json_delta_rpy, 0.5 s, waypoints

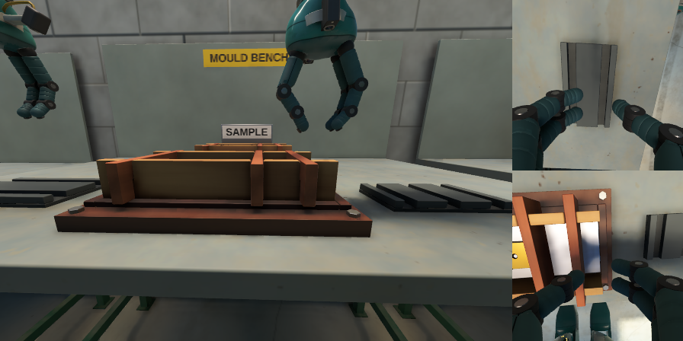R 452 -81 130, 0 -6 -100, 0 -100 6, 29, tips 0 -23 145, 12 23 147, -12 23 147. L 457 395 153, 0 0 -100, -100 0 0, 31, tips 0 25 145, 12 -24 147, -12 -24 147. Base. Camera 188 3 108, 98 3 -20, 3 -100 0

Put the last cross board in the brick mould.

{"right": {"position": {"x": -12.4, "y": -94.0, "z": 50.2}, "rotation": {"roll": -0.4, "pitch": 0.1, "yaw": 0.0}, "index": {"index_x": 0.0, "index_y": -0.1, "index_z": 0.0}, "middle": {"middle_x": 0.0, "middle_y": -0.1, "middle_z": 0.0}}, "left": {"position": {"x": 0.0, "y": -0.1, "z": 0.2}, "rotation": {"roll": 0.2, "pitch": -0.1, "yaw": 0.0}, "thumb": {"thumb_x": 0.0, "thumb_y": -0.4, "thumb_z": -0.1}, "index": {"index_x": 0.0, "index_y": 0.2, "index_z": -0.1}, "middle": {"middle_x": 0.0, "middle_y": 0.2, "middle_z": -0.1}}, "base": {"forward": 0.0, "left": -0.3, "turn_left": 0.0}}
